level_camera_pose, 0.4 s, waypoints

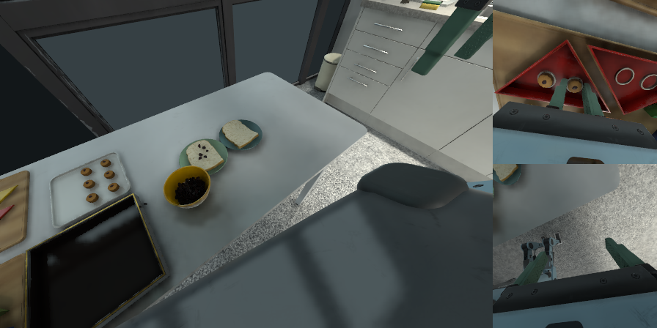R 317 111 288, 0 100 0, 89 0 45, 110. L -743 415 -218, 0 100 0, 80 0 60, 29. Base. Camera 443, 0 81 58, 100 0 0
R579528322500600500589500545110 L314604196500600500580500560029 B500500500

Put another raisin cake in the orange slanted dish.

L320594202
